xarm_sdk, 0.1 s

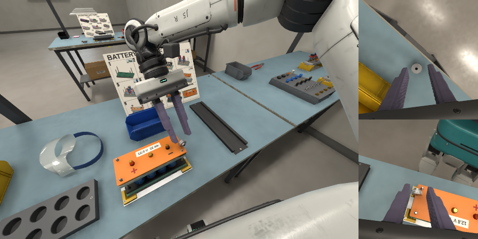R 350 -85 152, -54 -20 -82, -35 94 -1, 36. L 439 669 47, 0 0 -100, 46 89 0, 41. Base. Camera 148 -23 427, 68 -20 -71, -28 -96 0
right.set_servo_cartesian([350.2, -85.3, 151.5, -179.6, -35.2, -160.0])
right.set_gripper_position(237)
left.set_servo_cartesian([438.5, 668.6, 46.5, -180.0, 0.2, 152.4])
left.set_gripper_position(272)
base.move(0.0, 0.0, 0.0)

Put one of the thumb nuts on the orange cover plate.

right.set_servo_cartesian([350.2, -85.3, 145.6, -179.7, -35.1, -159.7])
left.set_servo_cartesian([438.6, 668.5, 46.4, -180.0, 0.1, 152.4])
base.move(0.0, 0.1, 0.0)
